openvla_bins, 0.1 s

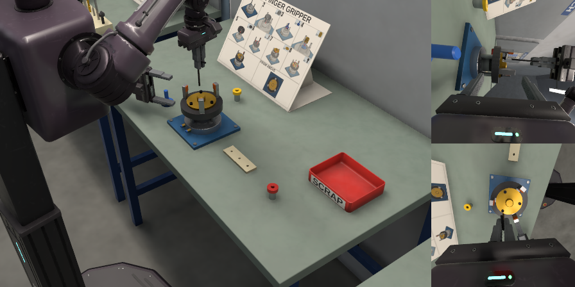R -48 -236 1496, 4 78 63, -71 47 -53, 4. L -145 -167 1582, 89 26 -38, -4 -78 -63, 85. Base. Camera 963, -4 -78 -63

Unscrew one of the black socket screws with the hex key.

126 129 126 130 159 153 0 128 128 128 128 128 128 197 128 128 128
